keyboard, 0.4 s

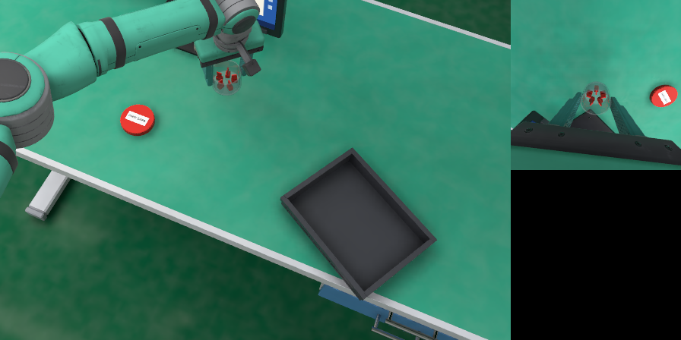R -38 930 667, -7 98 20, -94 0 -35, 69. Camera 1806, 3 91 42, 100 -3 0

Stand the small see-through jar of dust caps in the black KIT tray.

> d3 r8 s5 x10
